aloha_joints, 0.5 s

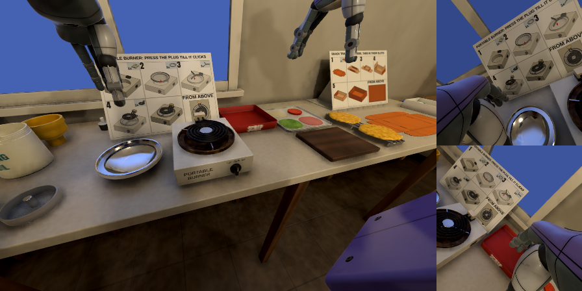R joints 50 106 35 99 106 -98 18, 395 -411 278, 0 0 -100, 100 0 0, 96, tips 15 -12 123, 21 106 124, 4 106 125, -13 107 122. L joints 140 8 -57 87 63 -115 66, 540 -36 223, 0 0 -100, -100 0 0, 96, tips 15 12 123, 21 -106 124, 4 -106 125, -13 -107 122. Torso joints 255. Base. Head -32 35. Camera 205 -46 294, 69 -44 -57, -53 -85 0
[2.448, 0.139, -1.003, 1.518, 1.091, -2.010, 1.152, 1.00, 0.015, 0.012, 0.123, 0.021, -0.106, 0.124, 0.004, -0.106, 0.125, -0.013, -0.107, 0.122, 0.869, 1.846, 0.618, 1.730, 1.850, -1.707, 0.316, 1.00, 0.015, -0.012, 0.123, 0.021, 0.106, 0.124, 0.004, 0.106, 0.125, -0.013, 0.107, 0.122, 0.255, 0.000, 0.000, 0.000, -0.561, 0.609]

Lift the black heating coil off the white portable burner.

[2.447, 0.142, -1.002, 1.523, 1.092, -2.011, 1.152, 1.00, 0.015, 0.012, 0.123, 0.021, -0.106, 0.124, 0.004, -0.106, 0.125, -0.013, -0.107, 0.122, 0.868, 1.850, 0.619, 1.732, 1.853, -1.706, 0.320, 1.00, 0.015, -0.012, 0.123, 0.021, 0.106, 0.124, 0.004, 0.106, 0.125, -0.013, 0.107, 0.122, 0.255, 0.024, -0.073, -0.209, -0.562, 0.609]
